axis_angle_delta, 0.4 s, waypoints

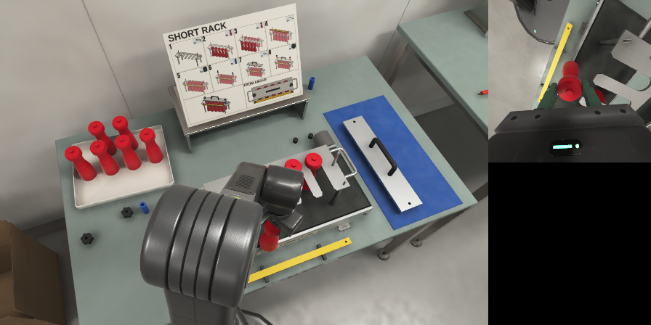R 259 -293 233, 0 0 -100, 94 35 0, 48. Base. Camera 40 -63 1082, 42 -26 -87, -51 -86 1

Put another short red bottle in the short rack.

position: 8.8 -0.9 -0.4; rotation: -0.47 -0.88 -0.04 0.3; gripper: 3.8
base: 0.0 0.0 0.0
